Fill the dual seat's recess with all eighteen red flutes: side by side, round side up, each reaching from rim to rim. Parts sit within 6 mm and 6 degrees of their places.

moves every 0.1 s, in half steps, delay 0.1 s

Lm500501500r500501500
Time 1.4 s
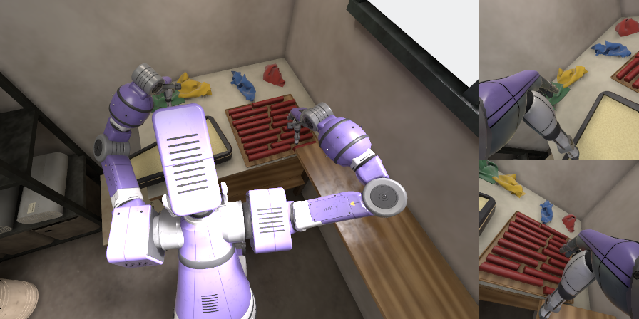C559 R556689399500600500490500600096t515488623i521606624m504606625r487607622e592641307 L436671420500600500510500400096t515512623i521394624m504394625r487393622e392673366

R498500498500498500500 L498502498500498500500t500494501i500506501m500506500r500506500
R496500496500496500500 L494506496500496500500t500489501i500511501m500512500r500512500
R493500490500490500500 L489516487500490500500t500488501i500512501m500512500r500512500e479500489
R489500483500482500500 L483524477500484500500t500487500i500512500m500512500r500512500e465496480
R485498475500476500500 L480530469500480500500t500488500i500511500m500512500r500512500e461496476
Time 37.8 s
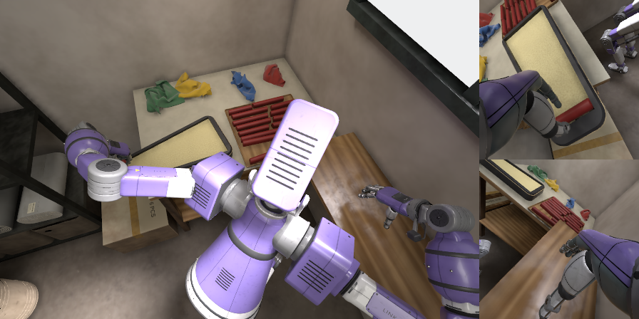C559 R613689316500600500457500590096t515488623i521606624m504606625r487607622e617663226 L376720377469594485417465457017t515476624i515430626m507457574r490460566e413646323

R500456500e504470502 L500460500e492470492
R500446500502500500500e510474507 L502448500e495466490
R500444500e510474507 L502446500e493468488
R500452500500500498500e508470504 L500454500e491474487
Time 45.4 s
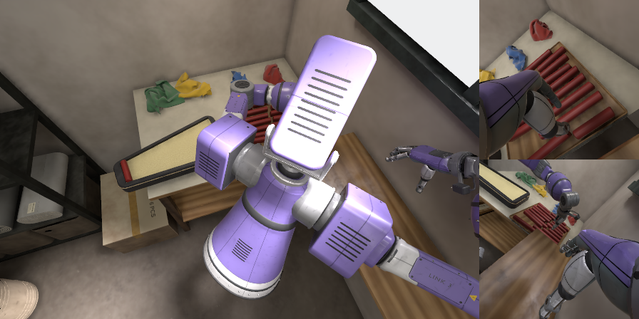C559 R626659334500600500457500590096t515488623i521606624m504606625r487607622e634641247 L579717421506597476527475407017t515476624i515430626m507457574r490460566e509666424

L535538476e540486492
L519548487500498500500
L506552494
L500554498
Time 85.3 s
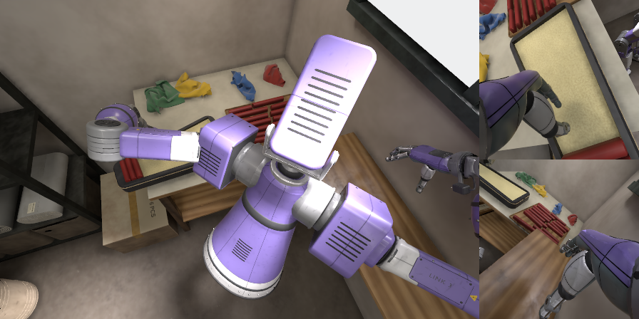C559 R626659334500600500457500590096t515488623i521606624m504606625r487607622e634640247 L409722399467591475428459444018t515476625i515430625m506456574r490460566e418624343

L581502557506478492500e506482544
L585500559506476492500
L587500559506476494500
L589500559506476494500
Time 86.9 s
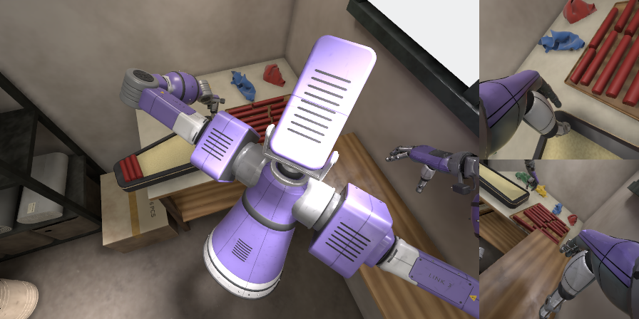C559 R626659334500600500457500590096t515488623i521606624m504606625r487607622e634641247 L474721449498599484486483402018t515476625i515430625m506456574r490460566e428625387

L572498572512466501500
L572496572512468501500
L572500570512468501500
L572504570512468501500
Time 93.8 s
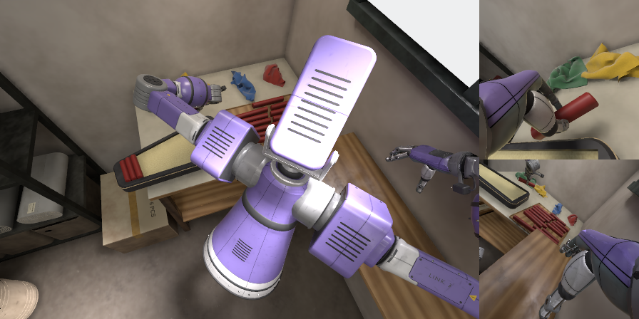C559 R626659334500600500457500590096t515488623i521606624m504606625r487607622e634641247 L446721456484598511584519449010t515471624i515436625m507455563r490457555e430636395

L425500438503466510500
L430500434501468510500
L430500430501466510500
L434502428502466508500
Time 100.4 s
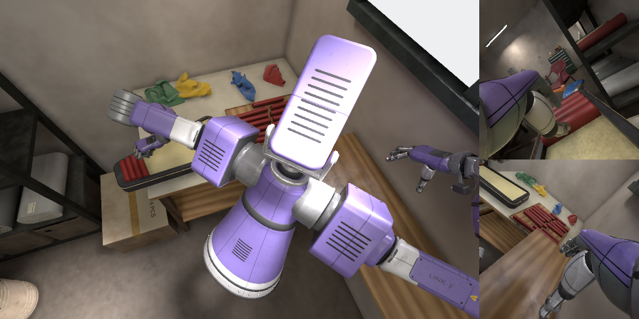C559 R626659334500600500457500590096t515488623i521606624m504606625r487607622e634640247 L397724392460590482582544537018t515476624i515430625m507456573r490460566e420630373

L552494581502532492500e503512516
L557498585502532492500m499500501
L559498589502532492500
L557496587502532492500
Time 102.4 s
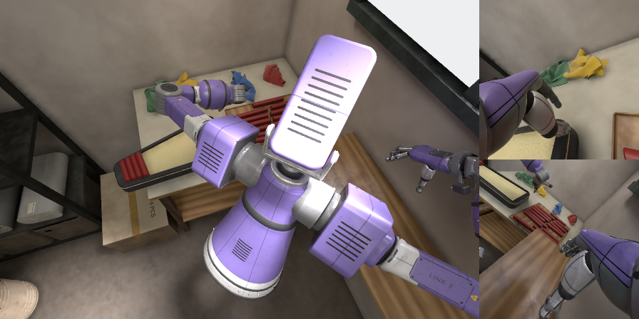C559 R626659334500600500457500590096t515488623i521606624m504606625r487607622e634640247 L476722461484598511580519442018t515476624i515430625m506457574r490460566e440655406

L602496532496526494500
L601496528496526494500
L603498526496526494500
L601498520496526496500
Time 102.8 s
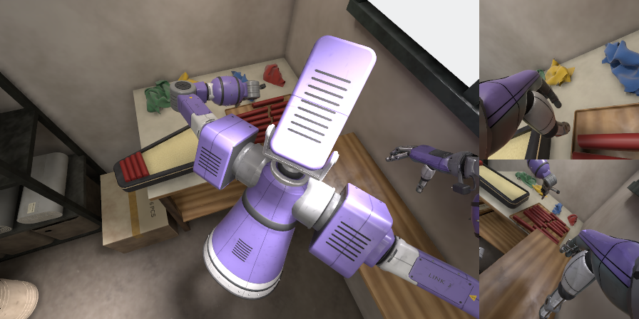C559 R626659334500600500457500590096t515488623i521606624m504606625r487607622e634641247 L498721467490599510568514428018t515476624i515430625m506457574r490460566e451659414

L601500516496526496500
L606500512496526496500e563510528
L604500504496524496500
L606496500494524496500
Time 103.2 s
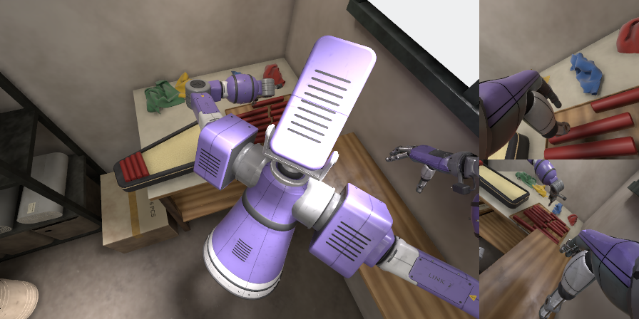C559 R626659334500600500457500590096t515488623i521606624m504606625r487607622e634641247 L522721470495600508552509415018t515476624i515430625m506457574r490460566e467663421

L608498498494524496500
L604500498496524496500
L604500496496524498500
L603500492494522498500e574502508
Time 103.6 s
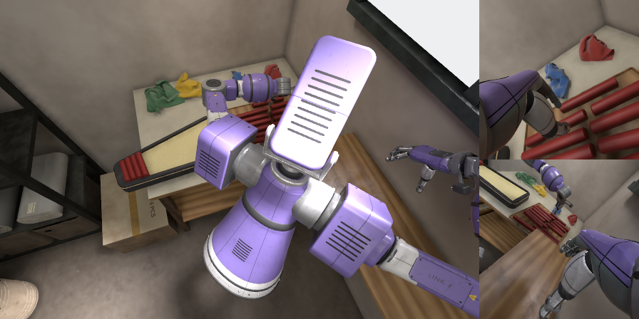C559 R626659334500600500457500590096t515488623i521606624m504606625r487607622e634641247 L544721470498600504537505407018t515476624i515430625m506457574r490460566e482666424

L597504489494522498500
L587508487496522498500
L563524489498516498500
L538532494
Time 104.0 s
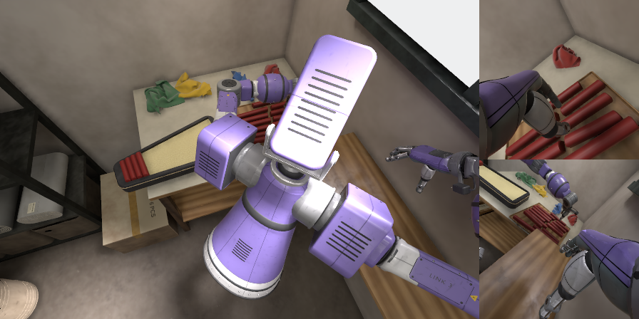C559 R627659334500600500457500590096t515488623i521606624m504606625r487607622e634640247 L562723467500600501523501403018t515476624i515430625m506457574r490460566e494667425

L516546497
L506550498
L500552500500500500500e506516496
L500544500
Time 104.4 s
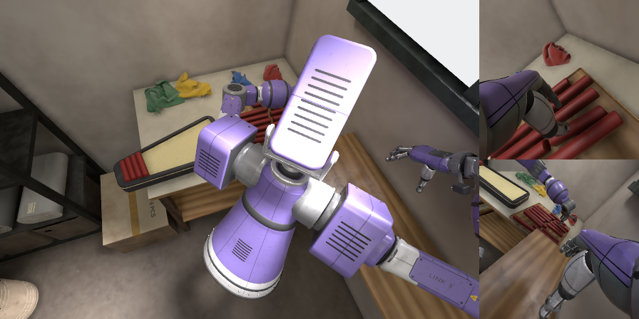C559 R626659334500600500457500590096t515488623i521606624m504606625r487607622e634640247 L564733467500600501523501403018t515476624i515430625m506457574r490460566e498672423

L500534500
L502522500
L500512500
hold
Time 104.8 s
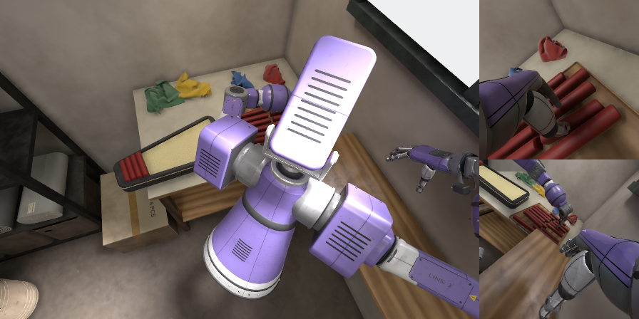C559 R626659334500600500457500590096t515488623i521606624m504606625r487607622e634641247 L565738467500600501523501403018t515476624i515430625m506457574r490460566e498673423

hold
hold
L500504502t500497499i500503499
L500508504498500500500t501492499i501507499m500500498r500500498
L500512502t500498500i500502500m501500500r500500501
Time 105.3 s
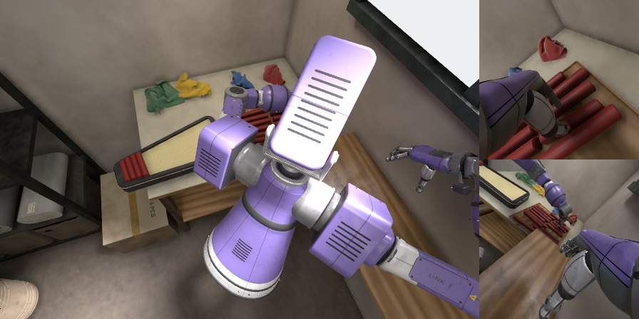C559 R626659334500600500457500590096t515488623i521606624m504606625r487607622e634641247 L564739467500600500523500403013t515473624i516433625m506457574r490460565e499674423

L502514502498500498500t500496499i500504499m500500499r500500499
L502514498t500504501i499497501m500500501r500500501
L502510496
L502508494
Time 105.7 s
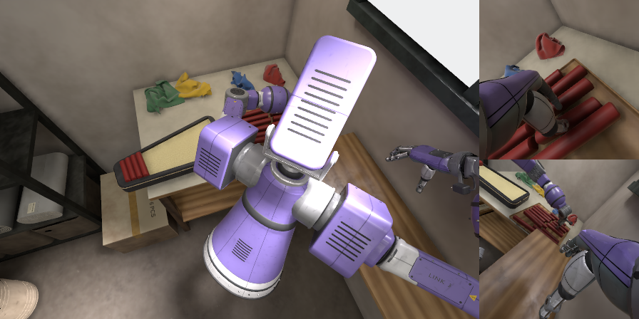C559 R626659334500600500457500590096t515488623i521606624m504606625r487607622e634641247 L565742467501600499523499403012t515472624i515434625m506457574r490460565e499675422

L502504492i500499500
L501504490
L500504492
L500506498
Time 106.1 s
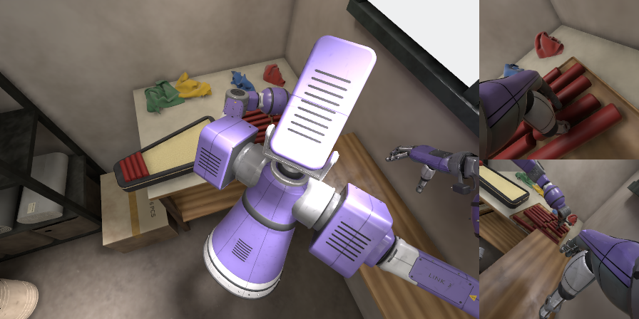C559 R626659334500600500457500590096t515488623i521606624m504606625r487607622e634641247 L565743465501600500523499403015t515475625i515432626m506457574r490460566e499676422

L502508502
L500510504
L500512504
L500510504
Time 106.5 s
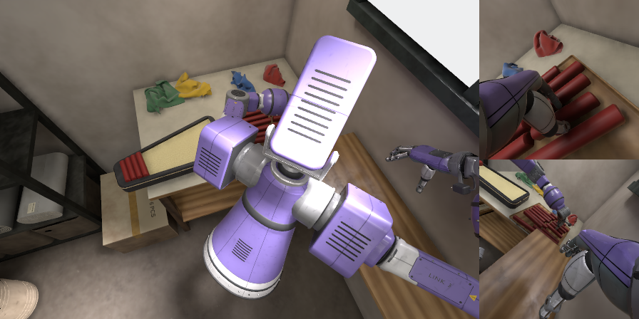C559 R626659334500600500457500590096t515488623i521606624m504606625r487607622e634641247 L565744466501600499523499403016t515475625i515432626m506457574r490460566e500677422

L500506502
hold
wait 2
Lt500493500i500505500
hold
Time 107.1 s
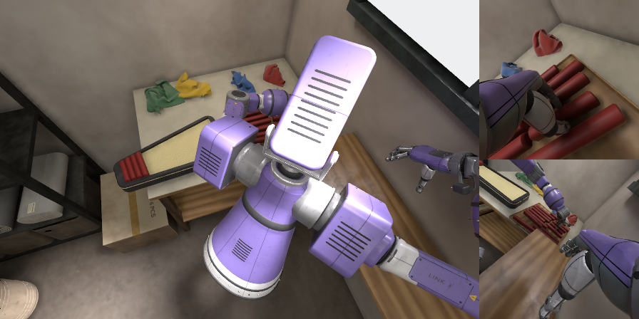C559 R626659334500600500457500590096t515488623i521606624m504606625r487607622e634641247 L565745466501600500523499403015t515475625i515432626m506457574r490460566e500677421

Lt500493500i500506500
Lt500497499i500504499
Lt500493497i501508497m500500498r500500498
Lt500490497i501510497m500500497r500500497
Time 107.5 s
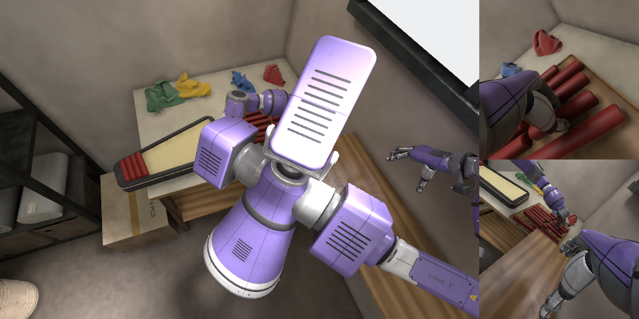C559 R626659334500600500457500590096t515488623i521606624m504606625r487607622e634641247 L565745466501600500523499403011t515471625i515434626m506457574r490460566e500677421

Lt501490497m500500497
Lm500500497r500500497
Lm500500497r500500497
Lm500500497
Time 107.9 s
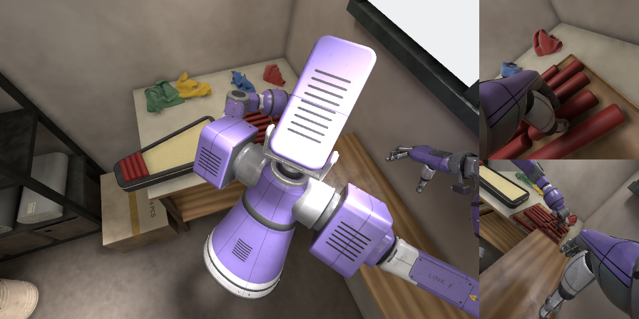C559 R626659334500600500457500590096t515488623i521606624m504606625r487607622e634641247 L565745466501600500523499403010t515471624i515435625m506456570r490460561e500677421

Lm500500497r500499497
L500494500
L500486500m500500497r500499497
L502474500
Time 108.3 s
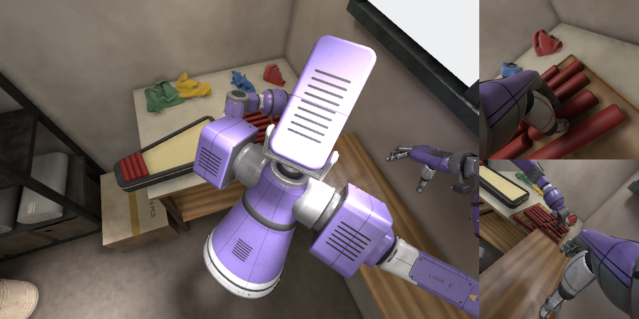C559 R626659334500600500457500590096t515488623i521606624m504606625r487607622e634641247 L565745466501600500523499403010t515471624i515435625m506456567r490459559e500677421

L502464500m500500497r500499498
L500456500
L498452500e491472510
L496448500m500499499r500499499
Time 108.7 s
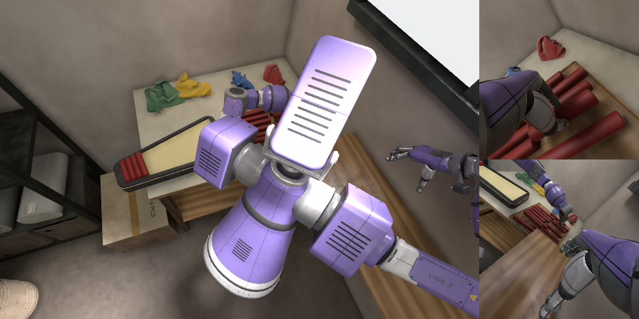C559 R626659334500600500457500590096t515488623i521606624m504606625r487607622e634640247 L565736466501600500523499403010t515471624i515435625m506456564r490458556e498673423

L496444500
L492448502498500502500
L484450503
L466460506500496500500
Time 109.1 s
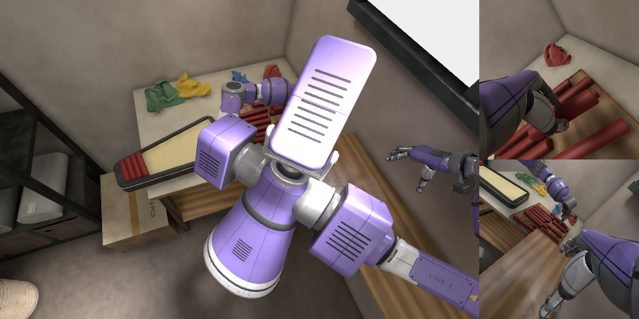C559 R626659334500600500457500590096t515488623i521606624m504606625r487607622e634640247 L563725466500600499523499403010t515471624i515435625m506455563r490457555e495668425

L443472509504488500500
L421484512504480502500
L407494513506476502500e438488499
L399500510506476504500
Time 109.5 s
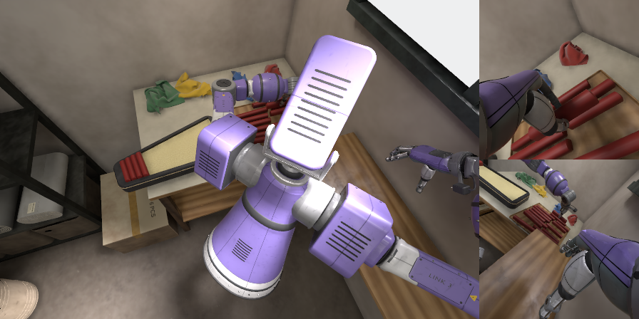C559 R626659334500600500457500590096t515488623i521606624m504606625r487607622e634640247 L551721468500600502532502405010t515471624i515435625m506455563r490457555e487666425

L397504506506476504500
L396504500506474504500
L396500494506474502500
L396498490504474504500
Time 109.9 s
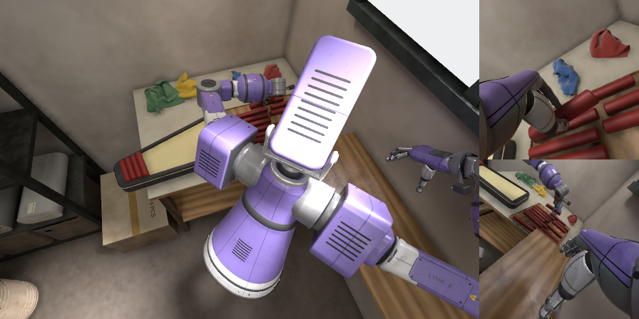C559 R626659334500600500457500590096t515488623i521606624m504606625r487607622e634641247 L526721469497600507551507414010t515471624i515435625m506455563r490457555e469664422

L398498492504474504500
L394502490504474506500e437480476
L395500484506474506500
L393500478506474506500
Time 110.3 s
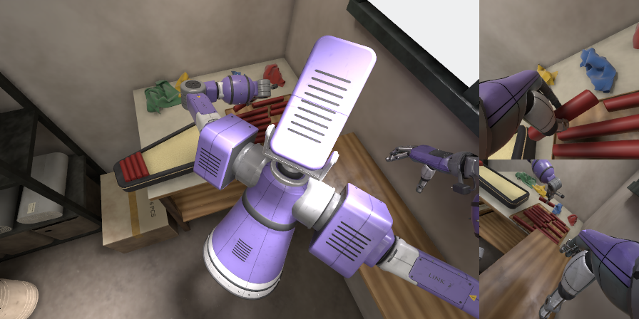C559 R626659334500600500457500590096t515488623i521606624m504606625r487607622e634641247 L505721467492599509565512425010t515471624i515435625m506455563r490457555e456661417

L395500476504474506500
L399498474504474506500
L401498472504472506500
L405498471504472506500
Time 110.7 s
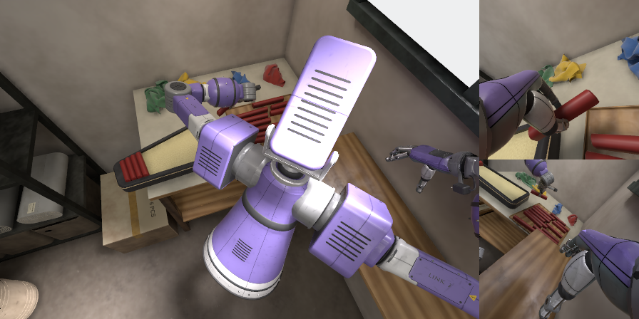C559 R626659334500600500457500590096t515488623i521606624m504606625r487607622e634641247 L486721462487599511576517437010t515471624i515435625m506455563r490457555e447658411

L406498467504472506500
L404498461504470508500t500491498i502510497
L406500455504470508500
L411502451502472508500
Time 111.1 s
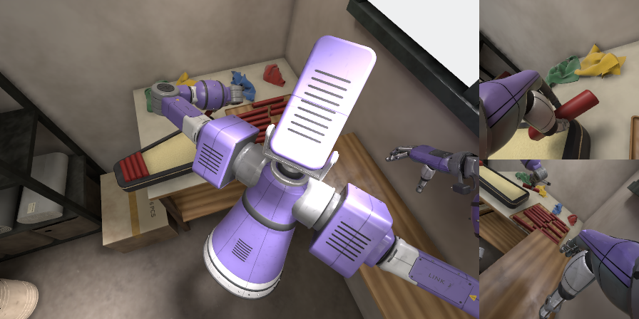C559 R626659334500600500457500590096t515488623i521606624m504606625r487607622e634641247 L466720454480597510586522455010t515471624i515435625m506455563r490457555e437653404

L407502445502470508500
L407502443502470508500
L411500441502470508500
L415500437502470508500e474474460
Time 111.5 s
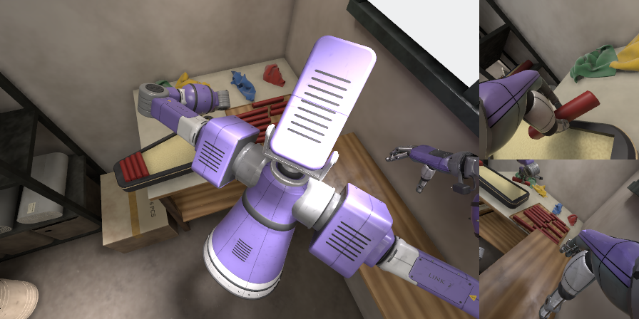C559 R626659334500600500457500590096t515488623i521606624m504606625r487607622e634641247 L446721443473596507593528474011t515471625i516436625m506455563r490457555e430646396

L420500433502468508500
L424500432500468508500
L424500430497468510500
L428502430497468510500
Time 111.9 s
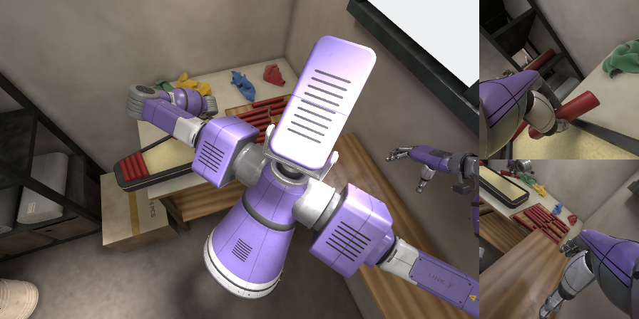C559 R626659334500600500457500590096t515488623i521606624m504606625r487607622e634641247 L427721427466594500594534498011t515471625i516436625m506455563r490457555e425639386

L426502428499468510500
L432502424500468508500e486482467
Re500500500 L437500416498468508500
L443502415498466508500
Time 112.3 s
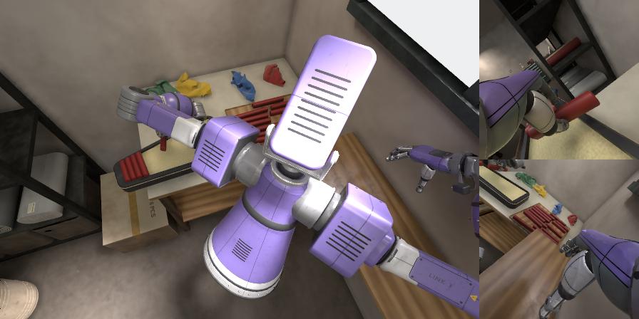C559 R626659334500600500457500590096t515488623i521606624m504606625r487607622e634640247 L414721413462592492591539517011t515471625i516436625m506455563r490457555e423635381

L449506411495466510500
L458508422496468508500
L465514438496476506500
L476520461498486504500
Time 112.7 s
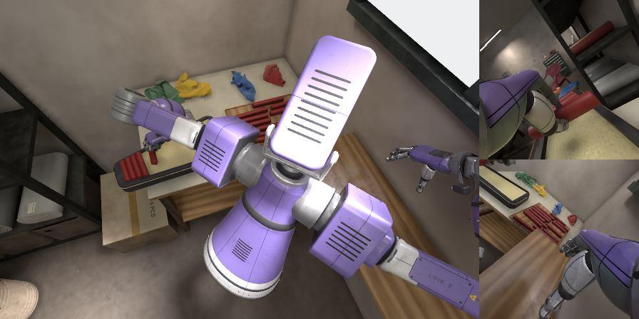C559 R626659334500600500457500590096t515488623i521606624m504606625r487607622e634641247 L404722395460590481582545536011t515471625i516436625m506455563r490457555e421632376

L487524479t502490498i501508498
L497524490
L498520498
L500514502
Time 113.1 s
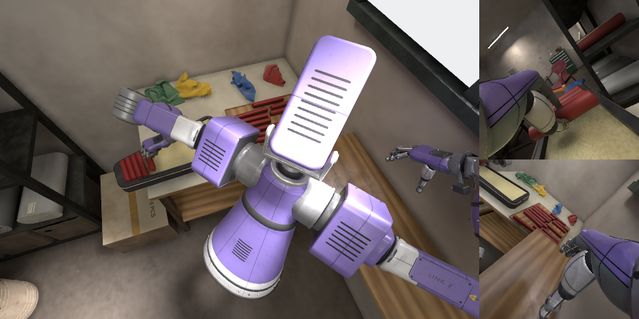C559 R626659334500600500457500590096t515488623i521606624m504606625r487607622e634641247 L402728391459589479580546539011t515471625i516435625m506455563r490457555e422634378

L500506502500498500500
hold
L500500500500500500500
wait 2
L502502500
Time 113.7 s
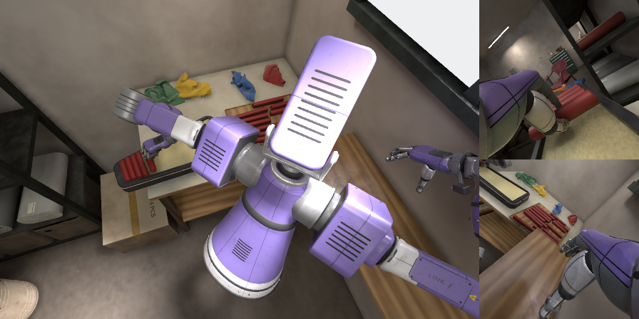C559 R626659334500600500457500590096t515488623i521606624m504606625r487607622e634641247 L402728391459589479580546539011t515471625i516435625m506455563r490457555e422635379

L502506500
L500512500500498498500
L500514500
L500514500
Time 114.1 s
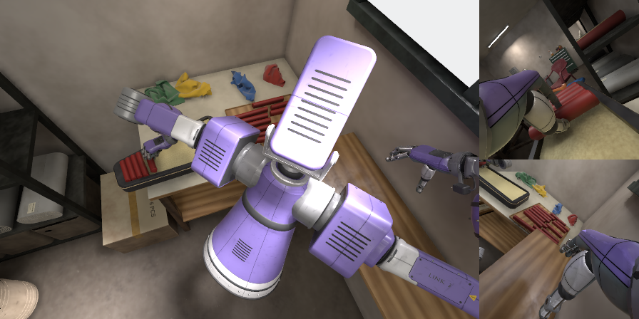C559 R626659334500600500457500590096t515488623i521606624m504606625r487607622e634641247 L402730391460589479580545540011t515471625i516435625m506455563r490457555e422636380

L500512500
L500510500502498498500
L500506500
hold
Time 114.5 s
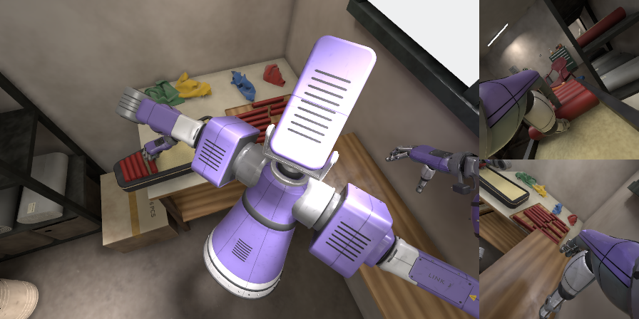C559 R626659334500600500457500590096t515488623i521606624m504606625r487607622e634641247 L402733391461590479580544541011t515471625i516435625m506455563r490457555e422637381

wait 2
L500498502t500495499i500504499
L500496502t500499500i500501500
L500494502t500501500i500499500
Lt500502500i500498500
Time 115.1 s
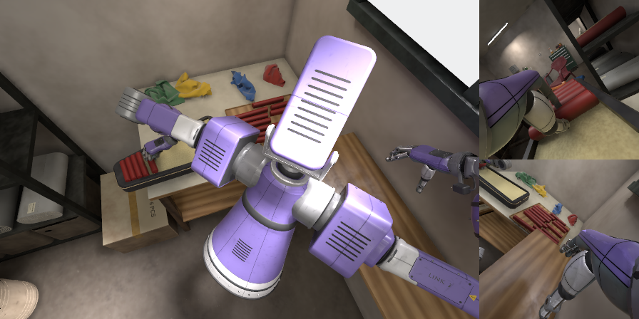C559 R626659334500600500457500590096t515488623i521606624m504606625r487607622e634641247 L402732391461590479580544541011t515472625i515435625m506455563r490457555e422637381

Lt500502500i500498500
L500498500t500503500i500497500
Lt500504500m500501504r500501503
Lm500501506r500503506
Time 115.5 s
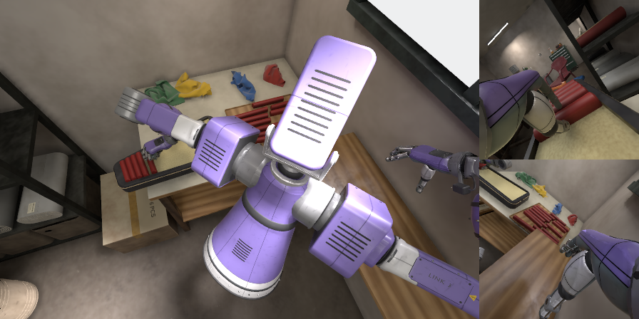C559 R626659334500600500457500590096t515488623i521606624m504606625r487607622e634641247 L402732392461590479580544541015t515474625i515432625m506455563r490457555e422636381

Lt500501500m500500506r500503507
L498500498m500500506r500501506
Lm500500502r500500504
L494500496m500500502r500500503
